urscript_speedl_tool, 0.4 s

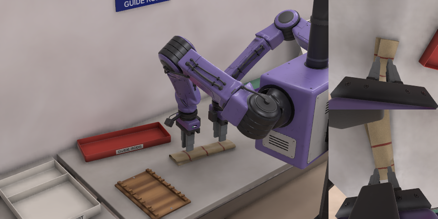R 194 959 1610, 0 100 0, -47 0 88, 25. L 68 962 1547, 0 100 1, -47 -1 88, 21. Base. Camera 1815, -1 46 89, 100 2 0

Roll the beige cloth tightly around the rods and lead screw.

speedl(in_tool([-0.003, -0.086, 0.023, -0.01, 0.00, 0.03]), a=5) # right
rq_move(198) # right
speedl(in_tool([0.000, -0.072, 0.025, 0.00, 0.01, 0.01]), a=5) # left
rq_move(199) # left
set_base([0.000, 0.000, 0.000])
